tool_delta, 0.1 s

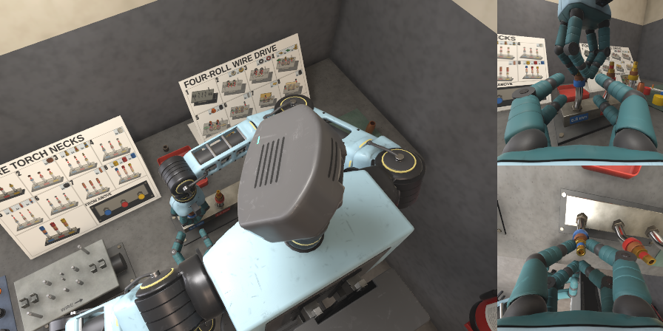R -172 934 390, 0 100 0, 78 0 63, 10, tips 18 -12 129, 19 14 131, -19 3 131, -19 -7 130. L -173 959 336, -11 -22 97, 99 0 11, 42, tips 19 29 131, 19 -30 132, -19 -29 131, -19 29 131. Base. Camera 1079, -2 86 50, 100 2 0

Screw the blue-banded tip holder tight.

R502493498501500540490t500517492i500470483m500471480r500527482 L500500500500500500499t500500500i500500500m500500500r500500500 B500500500
